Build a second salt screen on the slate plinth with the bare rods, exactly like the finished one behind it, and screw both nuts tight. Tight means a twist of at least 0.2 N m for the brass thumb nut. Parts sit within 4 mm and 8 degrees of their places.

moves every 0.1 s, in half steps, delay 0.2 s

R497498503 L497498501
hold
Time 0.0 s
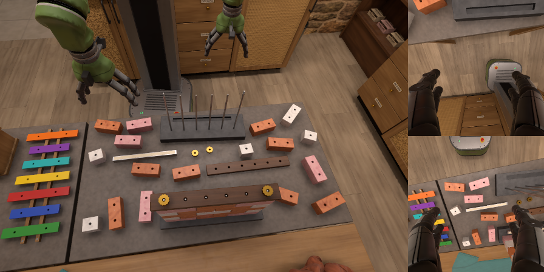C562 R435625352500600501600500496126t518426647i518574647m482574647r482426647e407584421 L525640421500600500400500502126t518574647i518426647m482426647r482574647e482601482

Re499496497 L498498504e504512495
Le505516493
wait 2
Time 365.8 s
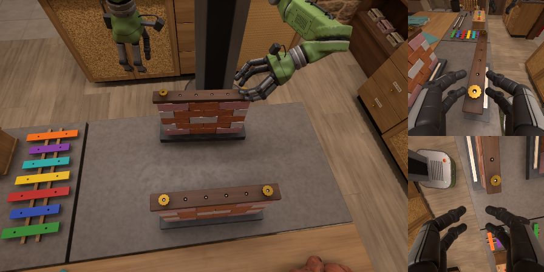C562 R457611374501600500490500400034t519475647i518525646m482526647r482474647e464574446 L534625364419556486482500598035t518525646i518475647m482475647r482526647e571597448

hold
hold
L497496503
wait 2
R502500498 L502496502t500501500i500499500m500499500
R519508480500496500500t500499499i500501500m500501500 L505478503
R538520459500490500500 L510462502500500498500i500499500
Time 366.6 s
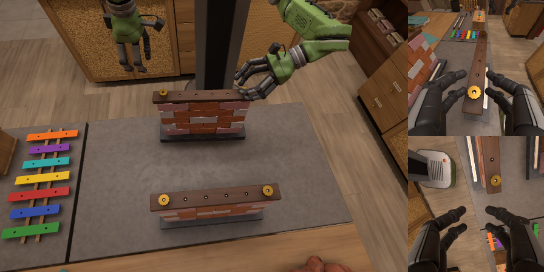C562 R457611374501600500490500400034t519475647i518525646m482526647r482474647e464574446 L533624364419556486482500598035t518525646i518475647m482475647r482526647e571597448

R549526447500488500500 L512466501503500488500
R549530446498488500500 L512476501505500479500
R535530461498490500500e514492472 L510486502507500471500e494494482
R519528482498492500500 L507494506506500464500
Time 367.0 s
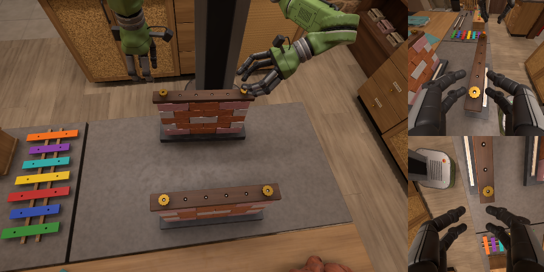C562 R465616364501600501497501400036t519474646i518526646m482527647r482474647e468575437 L536618364422561486482500598036t518526646i518474647m482474647r482526647e571593447

R507516495 L505496505507500461500
L505494507507500461500
L505494505507500461500
R497500503 L505498503508500463500
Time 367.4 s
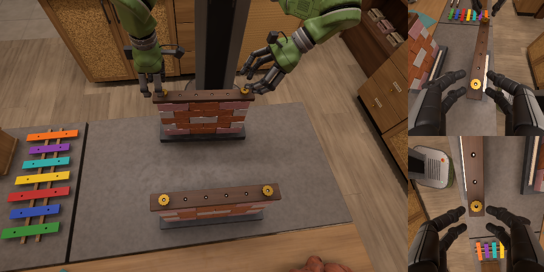C562 R468621360501600501502501400036t519474646i518526646m482527647r482474647e469574435 L538618364441580489482500598036t518526646i518474647m482474647r482526647e568591444

L502502502508500463500
R500500502 L498506502507502461500
L498506502507502461500
L498506502507500461500
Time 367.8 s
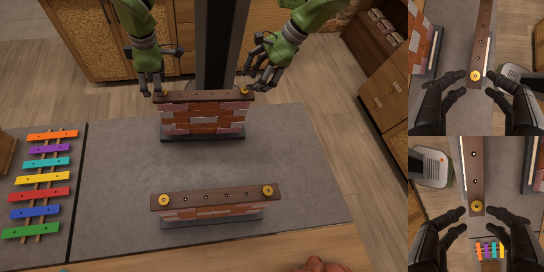C562 R468621360501600500502500400036t519474646i518526646m482527647r482474647e469575435 L539618364465594494482499598036t518526646i518474647m482474647r482526647e564586440

L495508503507500461500
L495508503506500464500
L498504502503500478500
hold
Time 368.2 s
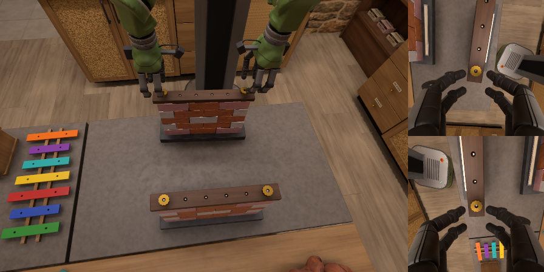C562 R468621360501600500502500400036t519474646i518526646m482527647r482474647e469575436 L540620364493600500482499598036t518526646i518474647m482474647r482526647e558582436

hold
hold
hold
hold
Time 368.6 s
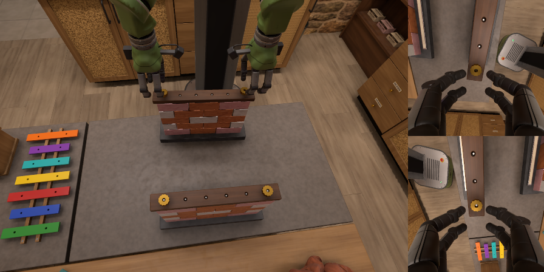C562 R468621360501600500502500400036t519474646i518526646m482527647r482474647e469575436 L540621364500600500482500598036t518526646i518474647m482474647r482526647e557582436

R499498504
R499496504
hold
L499498504
hold
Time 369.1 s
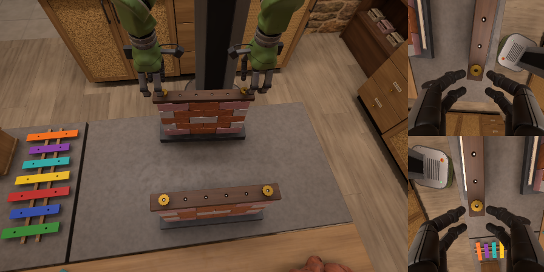C562 R468621360501600500502500400036t519474646i518526646m482527647r482474647e469575436 L540621364500600500482500598036t518526646i518474647m482474647r482526647e557582436

R502500502 L500500502
R502506502 L500506502
R500514502498500502500 L502514502500500498500
R500522502 L501522504
R500522502 L499522504e502506502
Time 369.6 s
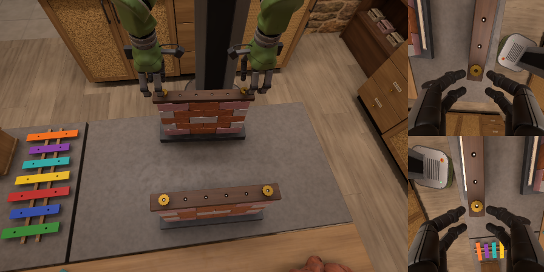C562 R468622360501600500502500400036t519474646i518526646m482527647r482474647e469576436 L539622364500600500482500598036t518526646i518474647m482474647r482526647e557583436

R500518502 L500518502e502500502
R500512502 L500512502
L500508502
hold
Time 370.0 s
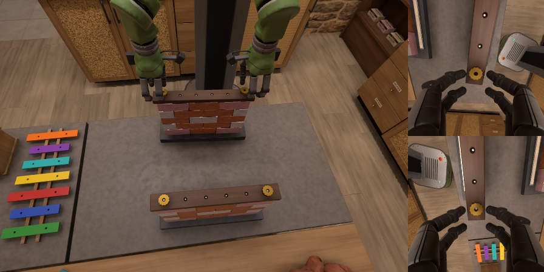C562 R468626360500600500502500400036t519474646i518526646m482527647r482474647e469578436 L540626364500600501482499598036t518526646i518474647m482474647r482526647e557584436

hold
R501500504
Rt500502500i500497500m500497500r500503500 Lt500498500i500503500m500503500r500497500
Rt500507500i500492500m500492500r500508500 Lt500492500i500509500m500509500r500492500
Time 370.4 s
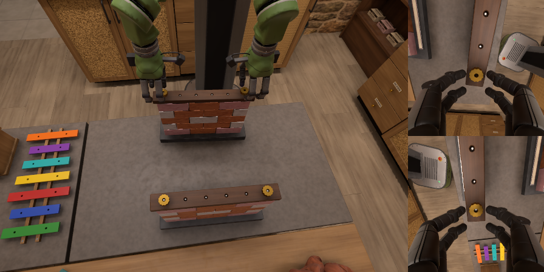C562 R468627360500600499502499400036t519474646i518526646m482527647r482474647e469578436 L539627364500600501482500598036t518526646i518474647m482474647r482526647e557584436

R500498502502500498500t500511500i500489500m500488500r500511500 L501498504498502502500t500493500i500506500m500506500r500495500
Rt500503500i500495499m500495499r500505499 Lt500492498i500512497m500512496r500488497
R499500504500504500500t500509496i500483493m500485493r500515493 L500500502500506500500t500483493i500525489m500526489r500474489
R499500506500518500500t500518490i500469484m500473485r500527485 L498500498500534500500t500475487i500538479m500536480r500464480
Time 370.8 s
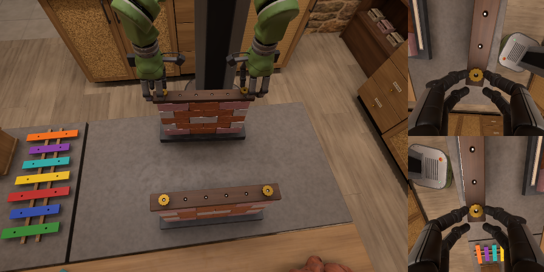C562 R468627360501600501502501400023t519481647i518520647m482518646r482483646e469578436 L540627364500600500483500599023t518519646i518480647m482482646r482519646e557584437

R498498508500532500500t500525487i500462478m500468481r500532481 L499498494500566500500t500474487i500538478m500529482r500471482
R500496510500544500500i500464479m500479487r500522487 L496498489500592500500t500473487i500539478m500525485r500475485
R502496511500550500500t500526487i500462479m500477487r500523487 L495498487498608500500
R502496511500552500500 L490498488498614500500e494502482
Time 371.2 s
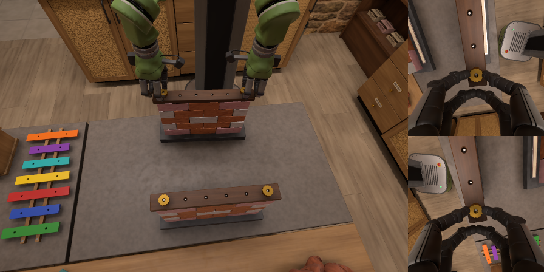C562 R469627361501600501480501402019t519483645i518518645m482505640r482495640e469577437 L540627362500600500526500597019t518517645i518483646m482495641r482505641e557586434

R504496511500554500500e501498504 L488498491500616500500t500473486e492500480
R504496509498554500500r500523486e501500504 L485498493500616500500e491498484
R504496509498554500500e500500502 L484498496498616500500t500474487i500537479m500524485r500476485e492498488
R504496509500554500500e502488502 L482498500498616500500e492500492
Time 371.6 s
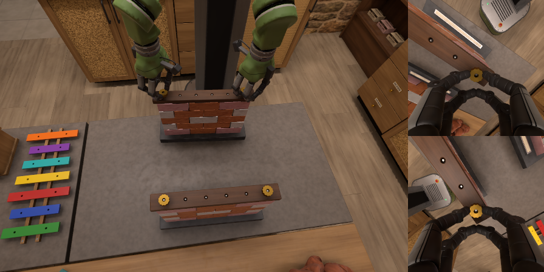C562 R469627362501600500443500417019t519483645i518518646m482505641r482495641e469576439 L537627359500600500590500544018t518517645i518483646m482496641r482505641e555586431

R504496509500554500500 L481496504498616500500m500523486r500477486
R505498507500554500500 L482498508500616500500
R505498507500554500500 L481498510500616500500i500536480
R505498507500554500500 L485498513500614500500
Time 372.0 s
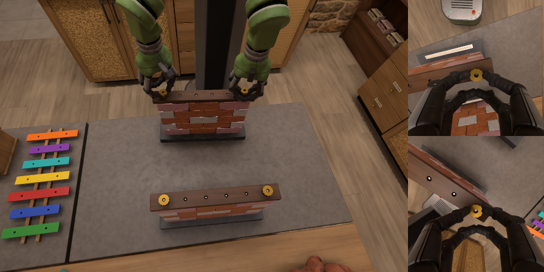C562 R471627363500600500416500446018t519483645i518517646m482505641r482495641e470574440 L534627359500600500592500460018t518517645i518483646m482495641r482505641e554588431

R506498508500554500500e502500500 L488498516500614500500
R507498506500554500500e502506498 L492498519500616500500e500476516
R507498504500554500500e503502497 L495498521500616500500
R507498504498554500500 L499498520498616500500
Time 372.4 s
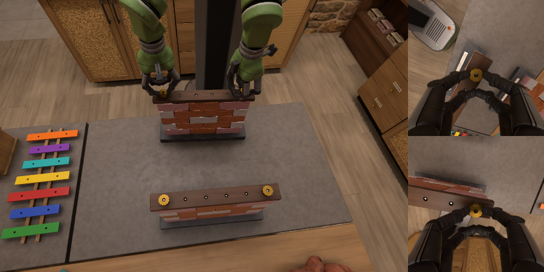C562 R472627364500600500401500484018t519483645i518517646m482505641r482495641e471574441 L531627361500600500530500405019t518517645i518483646m482495641r482505641e553589432

R507498504498554500500e503498497 L503498521498616500500
R508498502500554500500e503500495 L506498520500614500500e506486518
R508496502500554500500e504500493 L508498518500614500500
R508498500500554500500 L513498517500616500500
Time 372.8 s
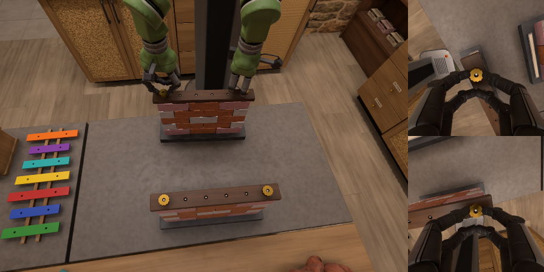C562 R474627364500600500403500524018t519483645i518517646m482505641r482495641e471573441 L531627365500600500447500415019t518517645i518483646m482495641r482505641e554589436

R508496500500552500500 L513498515498608500500t500475488m500522487r500478487
R504496501500532500500 L508498508500568498500
hold
L499498506500502500500i500535481
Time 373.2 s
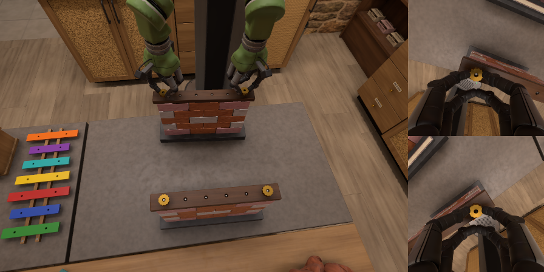C562 R475627363500600500417499555018t519483645i518518646m482505641r482495641e472571440 L534627367500600500404500471018t519517645i518483646m482495642r482505641e555591437

R499498504498500500500
L499498504m500521487
hold
Rt500520491i500470485m500482490r500518490 Lt500481492i500527487m500516491r500483491
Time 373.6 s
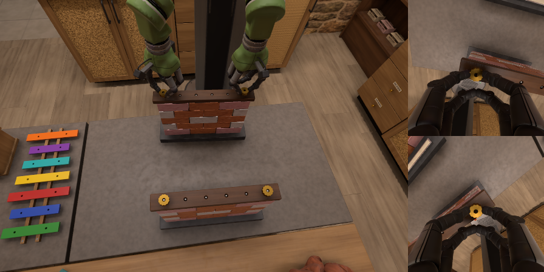C562 R475627363500600500417500556018t519483645i518518646m482505641r482495641e472572440 L534627367500600500404500472019t519517645i518483646m482495642r482505641e555592437

Rt500507497i500489496m500493497r500507497 Lt500493498i500510497m500506498r500494498
R499498504500494500500t500499500i500501500m500501500r500499500 L499498504500494500500t500501500i500499500m500499500r500501500
R497498505500464500500t500499500 L495498503500470500500t500501500i500499500
R490498508500432500500t500499500i500501500m500501500r500499500 L490498500500440500500t500501499i500499499m500499499r500501499
R486500507500406500500t500498500i500501500m500502500r500498500 L489498495500418500500t500502500i500498500m500498500r500502500
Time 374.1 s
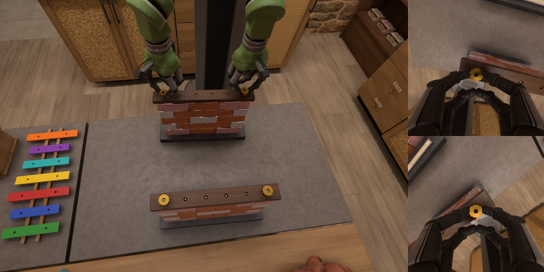C562 R475627363500600500414500551022t519481645i518520646m482507642r482494642e472572440 L533627367500600500405500468022t519519646i518481646m482494642r482507642e555591437

R483500504500392500500t500495500i500504500m500508501r500492501 L490498492500404500500t500506500i500495500m500492501r500508501
R482498500500384500500t500493501i500505500m500513503r500487503e492522490 L490498490500398500500t500508500i500493500m500486503r500513503
R482498496500382500500t500495501m500513504r500486504e492522488 L492498488500398500500t500506500i500495500m500486503r500514503
R485498493500382498500t500499501m500510503r500489503e494520482 L495498487500398500500t500501501m500489503r500510503
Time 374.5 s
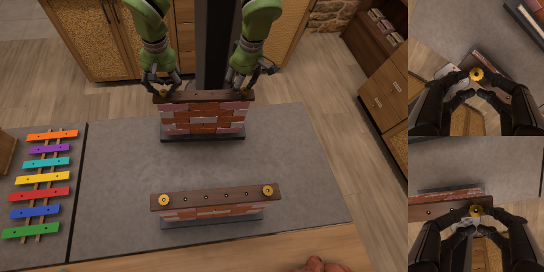C562 R473627364500600500400500493027t519478645i518522646m482510642r482491642e471575441 L531627366500600500435500424028t519522646i518479646m482491642r482510642e554588437

R488498489500382500500m500506502r500493502 L499496487498398502500m500493502r500506502
R490498488500384500500m500504501 L503496488498400502500
R493498486500384500500t499500500r500498501 L507498487500400500500r500502501
R497498485500382500500 L509498488500398500500
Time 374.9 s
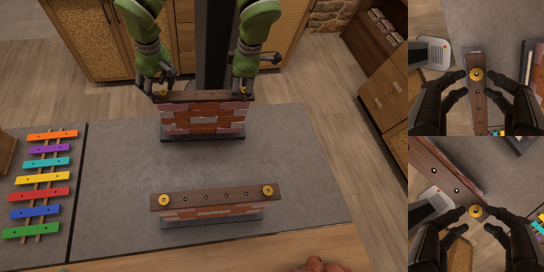C562 R469627362501600500450500413035t519475646i518526646m482524646r482476646e469579437 L531627362500600499514499401037t519527647i518474646m482476646r482524646e554582435

R501498486500382500500t500499500 L508498490500398500500r500501500
R505498487498384500500 L510498492500398500500
R509498488498384498500 L513500495500398500500
R512498490500382500500 L517500498500398502500
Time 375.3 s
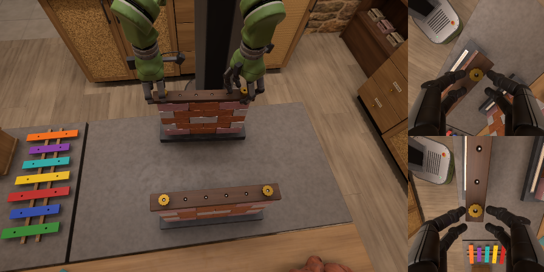C562 R469627358500600501535501406036t518474646i518526646m482525646r482474647e469581433 L533627359500600500578500438037t519526647i518474646m482475646r482525647e554577433

R514498493500382500500 L516498502500400502500
R517498496500384500500 L516498504500400500500
R518498500498384500500 L515500505500398500500
R518498504498382500500 L514500509500398500500
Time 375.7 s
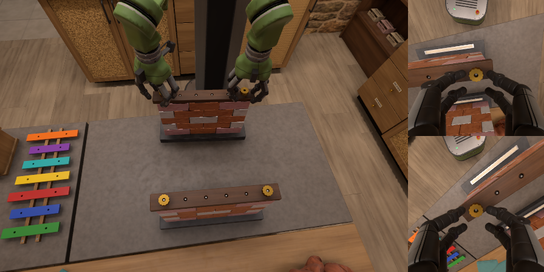C562 R471627355500600501594500466036t519474646i518526646m482525646r482474647e470583430 L536627358500600500600500509037t519526647i518474646m482475646r482526647e556573434

R517498508500382500500 L512498511500398500500
R514498511500384500500 L509498514500398500500
R513498513500384500500 L509500516500398500500
R511498517500382500500 L506498518500400500500
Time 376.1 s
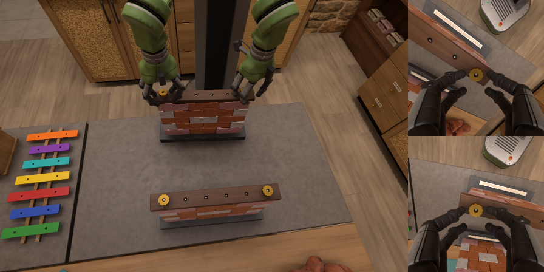C562 R475627355499600501586500550036t519474646i518526646m482525646r482474647e472586430 L539627360500600499566501575037t519526647i518474646m482475646r482526647e557570436

R508498520500382500500 L502498517500398500500
R503500521500384498500 L500500518502398500500
R499500520500392498500e498490516 L498500518500406502500e500558500
R499498514500432500500e499482514 L497500514500440500500e498556498
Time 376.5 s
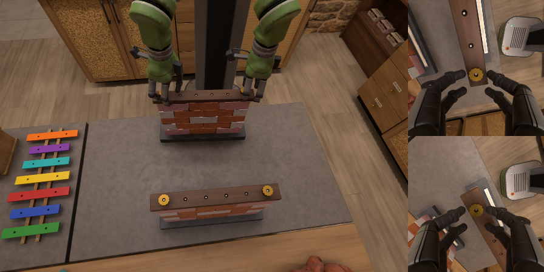C562 R477627358499600500517500599036t519474647i518526646m482525646r482474647e473590432 L540627363500600499496501600037t519526647i518474646m482475646r482526647e558573439

R498498508500474500500 L498500508
hold
hold
hold
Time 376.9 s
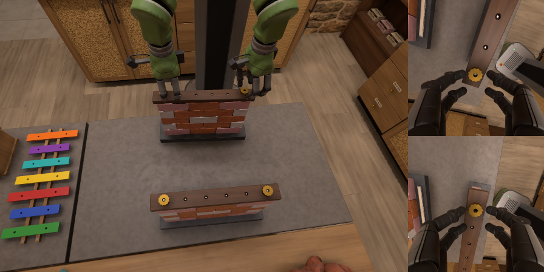C562 R477627361500600500475500597036t519474646i518526646m482525646r482474647e473587434 L539628365500600500461500592037t519526647i518474646m482475646r482526647e558580439

hold
R500498502498500502500t500505500i500495500m500495500r500506500 L500496502t500494500i500505500m500505500r500494500
Rt500511500i500489500m500490500r500511500 L500496502t500488500i500510500m500511500r500489500
R500498502500502500500t500503499i500495499m500495499r500505499 L500496500t500492500i500511501
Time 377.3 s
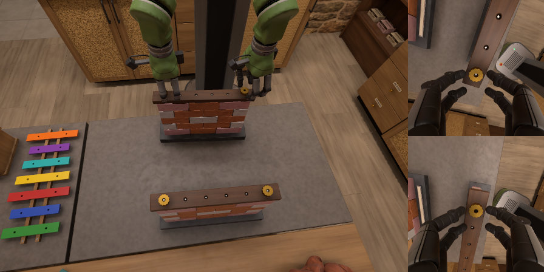C562 R477627360500600500476500597036t519474646i518526646m482525646r482475647e473588434 L539628365500600500462500592036t519526647i518474646m482475646r482526647e558580439

R500498500500508500500t500512496i500482494m500482494r500519493 L498498500500506500500t500494500i500504500m500505500r500495500
R501498496500534500500t500521490i500469485m500470485r500530484 L499498496500530500500t500494498i500505498m500505498r500495498
R502498492498566500500t500527487i500461478m500465480r500535479 L502498492500558500500t500485493i500518492m500516492r500483492
R499498487498592500500m500476485r500523485 L503498488500580500500t500478489i500529486m500526486r500474486
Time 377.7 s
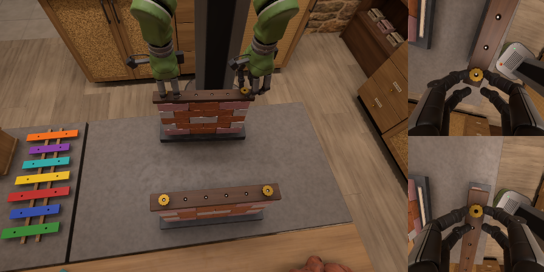C562 R477627360499600500481500598020t519482645i518519646m482511643r482490643e473587434 L539627365500600500466500594022t519518648i518480647m482484646r482516647e557580438

R495498487500608500500t500527487i500461478m500475485r500524486 L499498487498594500500t499480491i500526488m500519491r500481490
R493498486500614500500 L497496487498598500500m500513494r500487493
R490498488498614500500 L495496487500600500500i500525489r500487494
R488498491498614500500 L492498488500600500500t500481492i500524489m500512494
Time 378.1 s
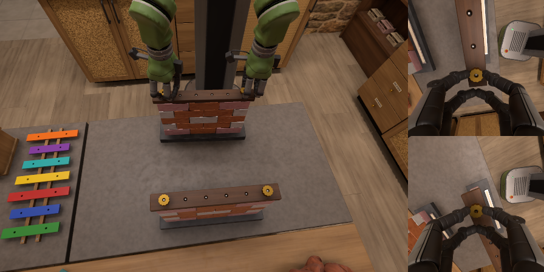C562 R476627357499600500549500587018t519484645i518518646m482505641r482495641e473582432 L539627362500600500526500596019t519517647i518482646m482495642r482505642e557583435

R487498493500616500500t500524488i500462479m500477486r500523486 L490496490500600502500r500488494
R486498497500616500500i500464480m500478487r500522487e493484494 L488496491500600502500t500482492i500523490m500511495e497502487
R484498500498614500500t500523489i500465482m500479488r500521488e492488500 L485498493498600500500r500489494e491514486
R483498502498616500500r500520488e491488502 L484496496498600500500i500522490m500510495e490510490
